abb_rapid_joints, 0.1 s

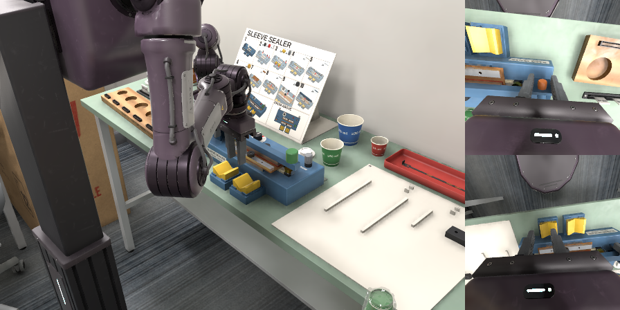R joints -16 14 -33 117 16 -96 25, 310 -97 146, 0 -1 -100, 10 99 -1, 33. L joints 55 32 -88 84 -68 -27 133, 422 133 90, -1 -1 -100, 5 100 -1, 34. Torso joints 947. Base. Camera -369 -870 779, 56 65 -52, 73 -68 -6
T_ROB_R: MoveAbsJ [-16.5,13.6,-32.7,117.2,15.8,-96.2,25.3], vmax, fine, tool0;
T_ROB_R: g_MoveTo 32.6;
T_ROB_L: MoveAbsJ [54.5,32.5,-88.3,84.3,-68.1,-26.7,133.0], vmax, fine, tool0;
T_ROB_L: g_MoveTo 33.7;
Set_torso [947.3];
Set_base [0.0,0.0,0.0];

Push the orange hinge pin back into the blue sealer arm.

T_ROB_L: MoveAbsJ [54.7,32.7,-88.2,85.1,-68.4,-27.2,133.5], vmax, fine, tool0;
Set_base [0.0,-0.1,0.0];
